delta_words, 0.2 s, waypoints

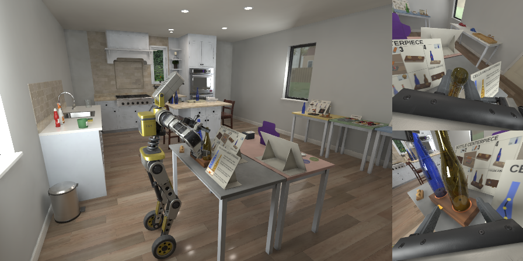R 60 613 1578, 28 29 91, 96 0 -30, 85. L 107 463 1689, 91 34 -25, -26 0 -96, 28. Base. Camera 777, 0 26 96, 100 0 0

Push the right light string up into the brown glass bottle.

R right 0 tipnear 1 tipright 1 L tipaway 1 open 32 B500500500
